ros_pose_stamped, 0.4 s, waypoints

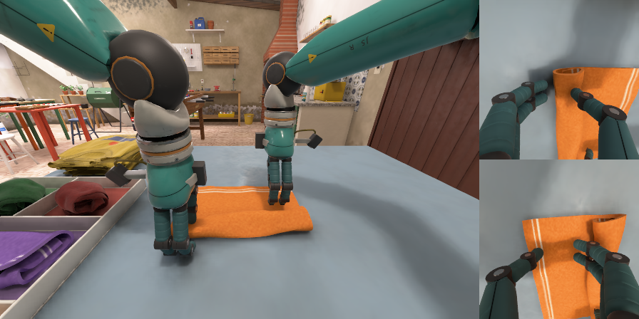R 524 -79 28, -5 -1 -100, -100 0 5, 46, tips 0 -33 145, 12 30 147, -12 30 147. L 416 88 24, 12 1 -99, 99 -1 12, 35, tips 0 27 146, 12 -26 146, -12 -26 146. Base. Head 0 24. Camera 200 0 250, 91 0 -41, 0 -100 0
right_pose: {position: {x: 0.5244, y: -0.0787, z: 0.0281}, orientation: {x: 0.705, y: -0.708, z: -0.014, w: 0.020}}
right_gripper: {position: 0.0459}
right_thumb: {thumb_x: 0.0000, thumb_y: -0.0331, thumb_z: 0.1453}
right_index: {index_x: 0.0115, index_y: 0.0297, index_z: 0.1465}
right_middle: {middle_x: -0.0115, middle_y: 0.0301, middle_z: 0.1466}
left_pose: {position: {x: 0.4161, y: 0.0884, z: 0.0241}, orientation: {x: 0.707, y: 0.704, z: 0.046, w: 0.042}}
left_gripper: {position: 0.0351}
left_thumb: {thumb_x: 0.0000, thumb_y: 0.0266, thumb_z: 0.1459}
left_index: {index_x: 0.0115, index_y: -0.0256, index_z: 0.1463}
left_middle: {middle_x: -0.0115, middle_y: -0.0256, middle_z: 0.1464}
base: {forward: 0.0000, left: 0.0000, turn_left: 0.000}
head: {pan: 0.000, tilt: 0.422}

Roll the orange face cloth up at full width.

right_pose: {position: {x: 0.5563, y: -0.0812, z: 0.0273}, orientation: {x: 0.702, y: -0.711, z: -0.022, w: 0.029}}
right_gripper: {position: 0.0340}
right_thumb: {thumb_x: 0.0000, thumb_y: -0.0263, thumb_z: 0.1454}
right_index: {index_x: 0.0115, index_y: 0.0239, index_z: 0.1464}
right_middle: {middle_x: -0.0115, middle_y: 0.0242, middle_z: 0.1465}
left_pose: {position: {x: 0.4161, y: 0.0884, z: 0.0233}, orientation: {x: 0.707, y: 0.704, z: 0.046, w: 0.042}}
left_gripper: {position: 0.0357}
left_thumb: {thumb_x: 0.0000, thumb_y: 0.0268, thumb_z: 0.1460}
left_index: {index_x: 0.0115, index_y: -0.0259, index_z: 0.1465}
left_middle: {middle_x: -0.0115, middle_y: -0.0260, middle_z: 0.1465}
base: {forward: 0.0000, left: -0.0001, turn_left: 0.000}
